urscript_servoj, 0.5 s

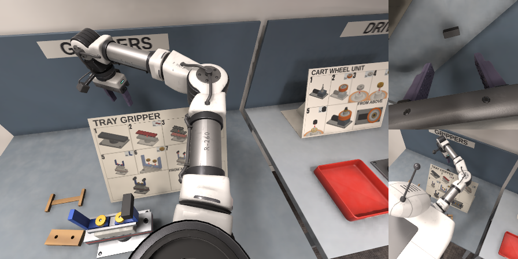R joints 15 102 -87 80 -89 95 -89, 805 236 205, 16 -7 -98, 44 90 0, 66. Torso joints 684. Base. Camera 249 -5 625, 67 -5 -74, -7 -100 0
servoj([0.2657, 1.7741, -1.5240, 1.3917, -1.5526, 1.6530, -1.5578])
rq_move(102)
set_torso([0.684])
set_base([0.000, 0.000, 0.0000])

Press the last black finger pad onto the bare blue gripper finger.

servoj([0.2806, 1.7289, -1.5635, 1.4162, -1.5898, 1.6030, -1.5492])
set_base([0.000, 0.000, -0.0001])
